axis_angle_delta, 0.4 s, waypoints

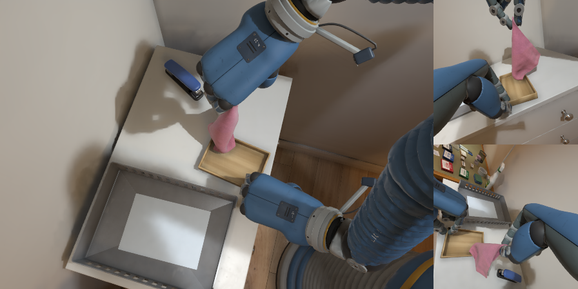R 714 246 228, 21 2 -98, -11 99 0, 0, tips 28 63 197, 31 89 199, 11 72 102, -18 69 91. L 538 252 31, 32 -4 -95, -72 -67 -21, 0, tips 27 -62 198, 30 -88 200, 11 -72 102, -19 -69 90. Camera 469 417 817, 27 -15 -95, -49 -87 0

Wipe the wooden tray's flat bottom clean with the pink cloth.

right position: -0.9 0.5 -1.9; rotation: 0.75 0.45 0.48 0.2; thumb: 0.0 0.9 -0.3; index: 0.1 -0.8 -0.3; middle: 0.0 0.0 0.0; ring: 0.0 0.0 0.0
left position: 0.0 0.0 0.0; rotation: 0.62 -0.68 -0.40 0.1; thumb: 0.1 -0.6 -0.2; index: 0.1 1.0 -0.3; middle: 0.0 0.0 0.0; ring: 0.0 0.0 0.0
